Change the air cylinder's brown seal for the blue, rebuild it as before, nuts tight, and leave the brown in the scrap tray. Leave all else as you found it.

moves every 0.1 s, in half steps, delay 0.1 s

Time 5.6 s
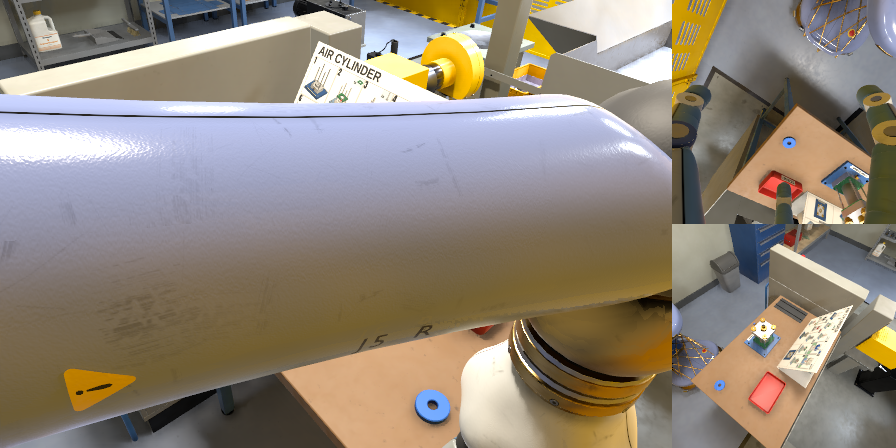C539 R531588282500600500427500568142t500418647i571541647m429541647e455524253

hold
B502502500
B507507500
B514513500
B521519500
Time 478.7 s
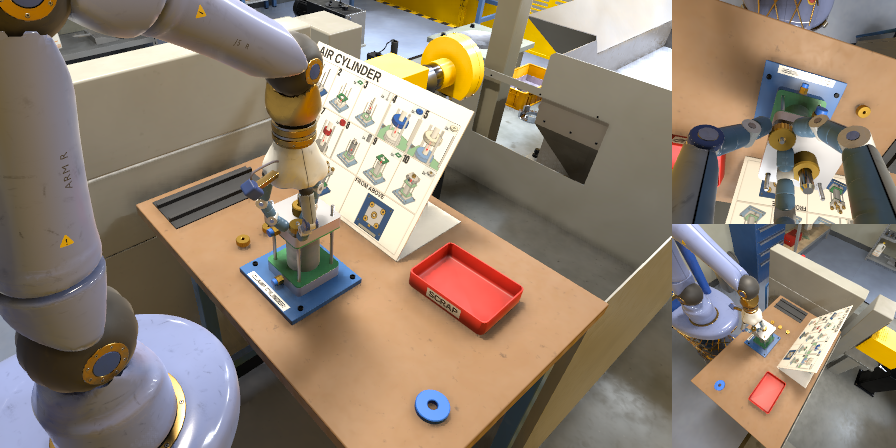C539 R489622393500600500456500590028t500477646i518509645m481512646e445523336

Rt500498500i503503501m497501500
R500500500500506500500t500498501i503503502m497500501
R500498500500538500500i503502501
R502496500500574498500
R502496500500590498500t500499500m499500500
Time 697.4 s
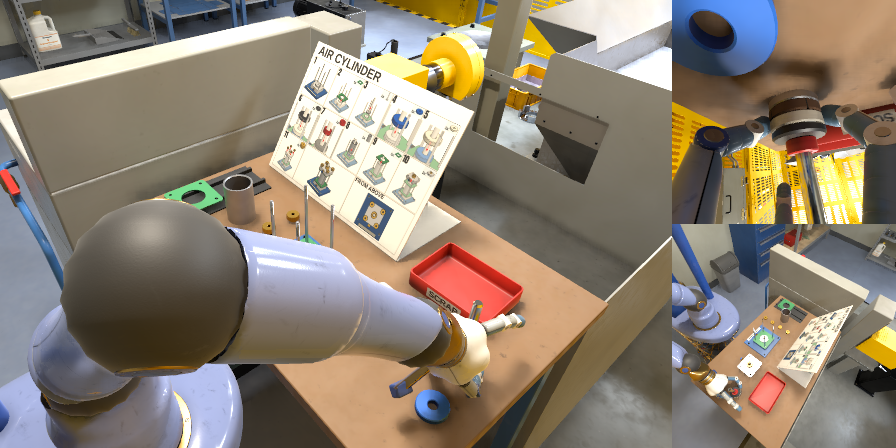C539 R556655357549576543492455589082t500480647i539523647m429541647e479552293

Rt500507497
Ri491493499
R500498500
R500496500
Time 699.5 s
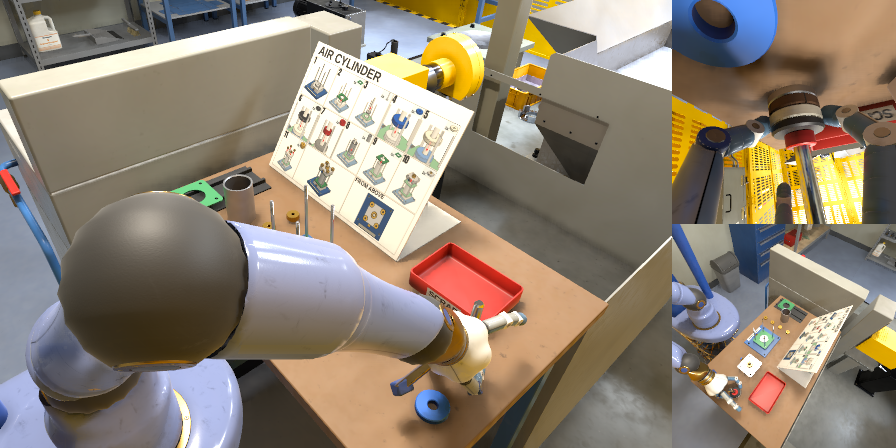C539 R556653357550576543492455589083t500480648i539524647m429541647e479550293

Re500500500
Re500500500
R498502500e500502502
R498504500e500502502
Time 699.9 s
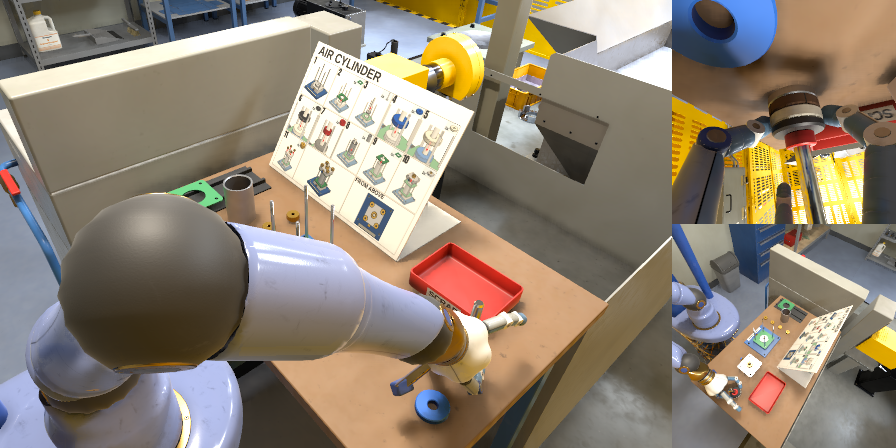C539 R556653357550576543492455589083t500480648i539524647m429541647e479551293

Re500502502
Rt500499498i495494499e500502502
Rt500498499i496493499
Rt500498498i496492499
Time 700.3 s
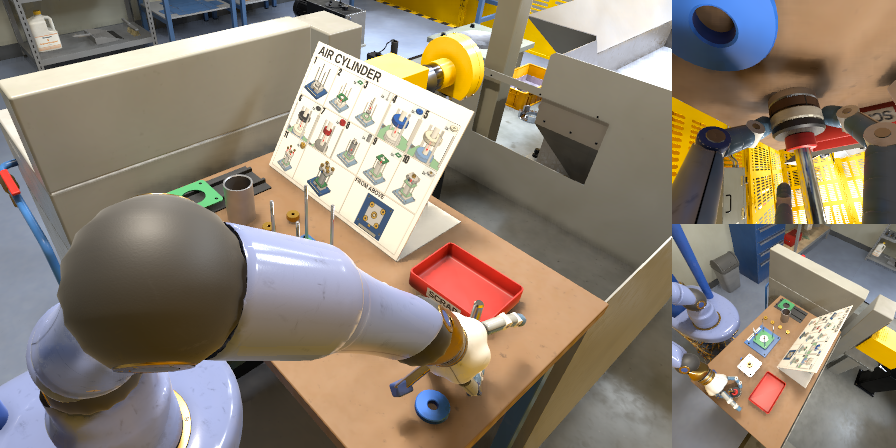C539 R556654357549576543492455589083t500479647i539523647m429541647e478551293

Rt500501498i496492499
Rt500504498i496494499
Rt500505500i495496499
Ri495497500
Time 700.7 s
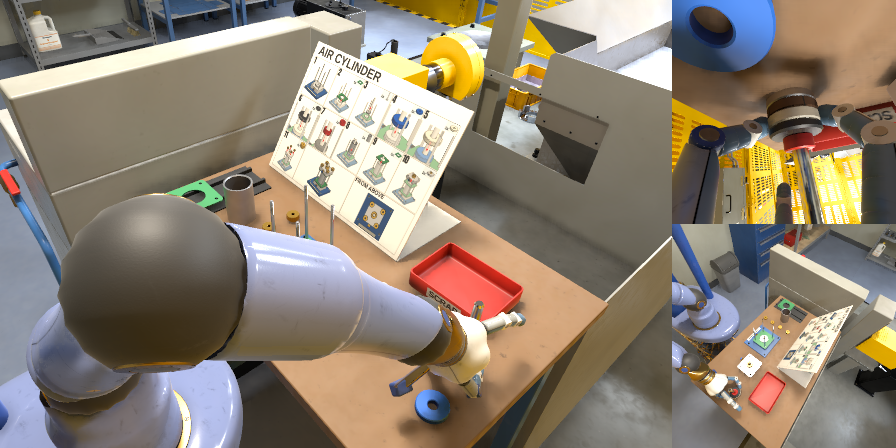C539 R556654357549576543492455589080t500480646i537520646m429541647e479551293

Ri506503500
Rt500504500
Ri507502500
Ri507502500
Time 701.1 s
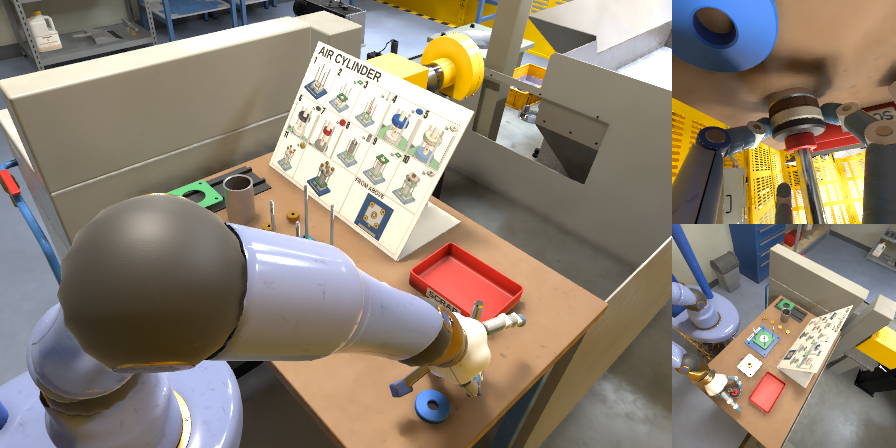C539 R556654357549576543492455589083t500482647i543522647m429541647e479551293

Rt500500499i506503500
Rt500498499i506504500
Rt500497499i506504500
Rt500497499i505504500
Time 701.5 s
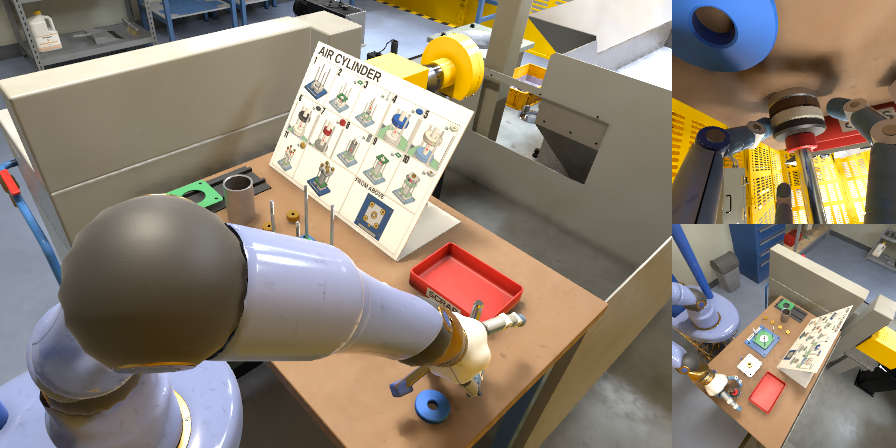C539 R556654357549576543492455589089t500481646i550526647m429541647e479551293

Rt500498500
Rt500501501
Ri501501500
Ri501502500
Rt500502500
Rt500502499i500501500
R502500500t500503499e500498504
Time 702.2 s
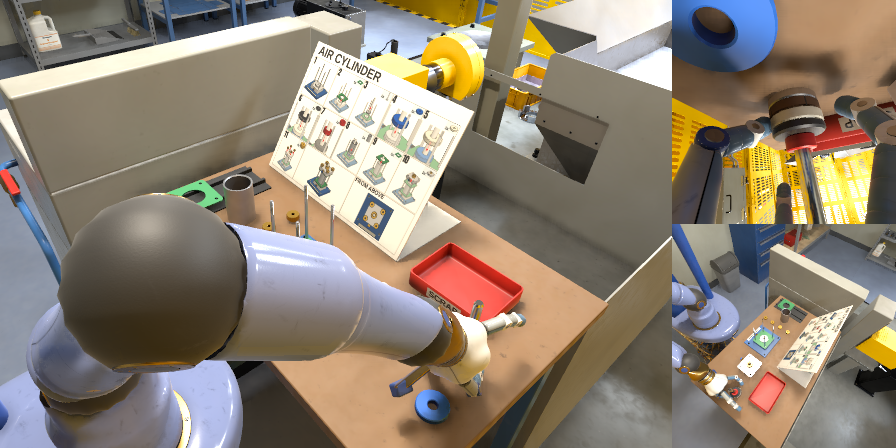C539 R556654357549576543492455589093t500481647i553530647m429541647e478551293

R502500498t500503498e499496506
Re500496504
Rt500501499e500498502
R500500500t500499500
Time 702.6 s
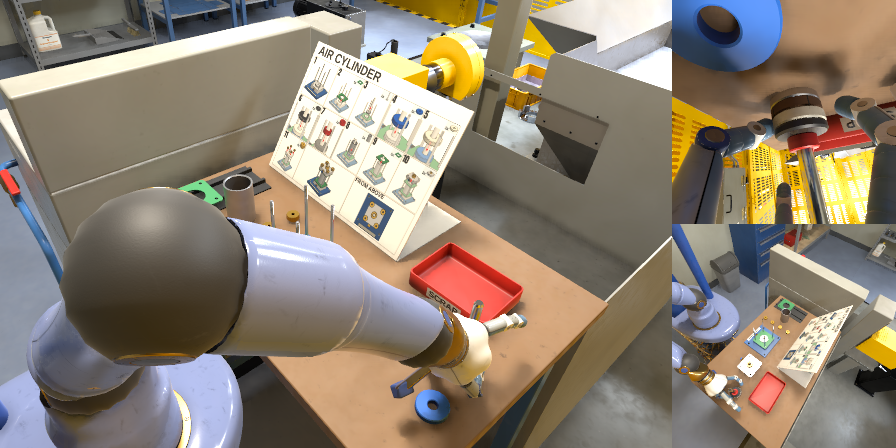C539 R557654357549576543492455589091t500483646i553530647m429541647e479550294

Rt500497501
Rt500496502
Rt500498501
Rt500501500
R500498500
R500496500
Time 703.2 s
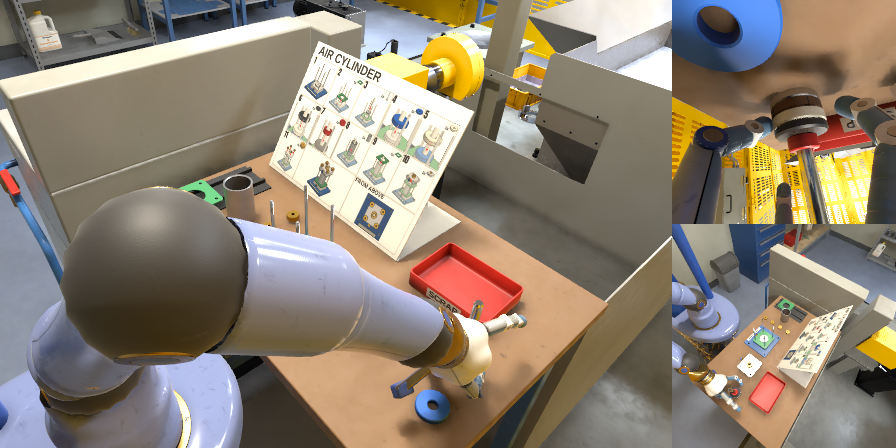C539 R557654357549576543492455589093t500480647i553530647m429541647e478550295

R500494500i500501500e500494498
R500492500e503494492
R500492498e503494494
R500492500e500492498
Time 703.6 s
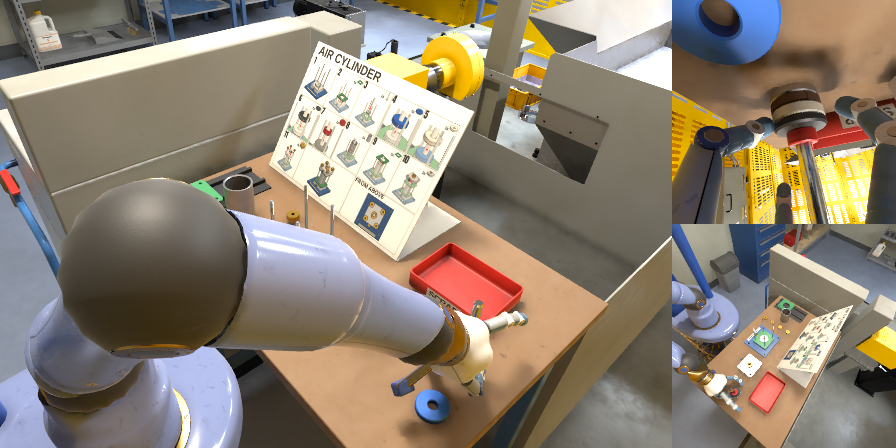C539 R557652357549576543492455589092t500481647i553531647m429541647e479549294

R500492500e500492500
R500492500e500494500
R500494500e500496500
Re500498500
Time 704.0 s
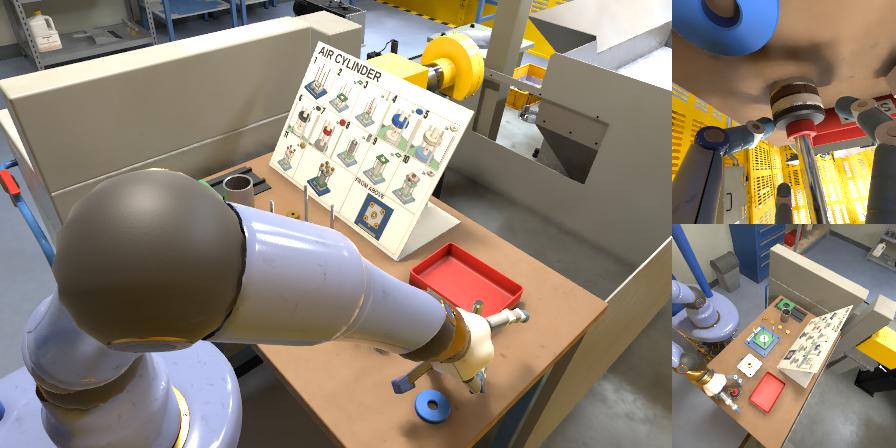C539 R557651357549576543492455589092t500481647i553531647m429541647e479547294

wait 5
Ri491495501
hold
Ri491495500
Ri492495500
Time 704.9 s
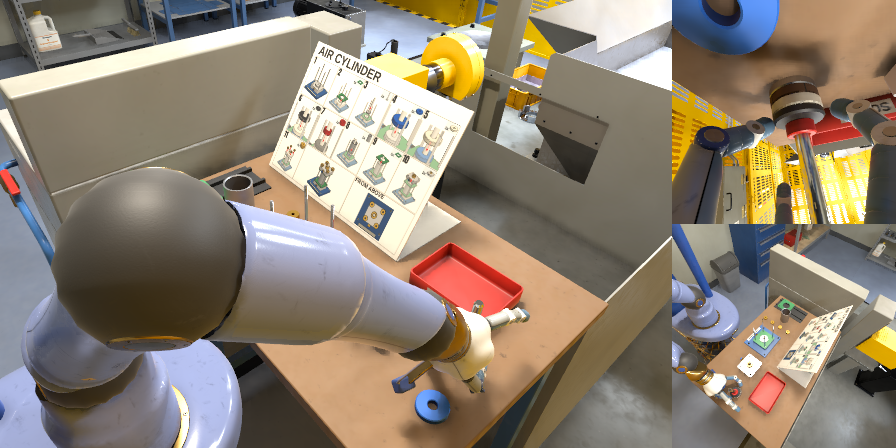C539 R557651357549576543492455589087t500481647i546527648m429541647e479547294

Ri493496499
Ri493495499
Ri492495499
Ri492495499
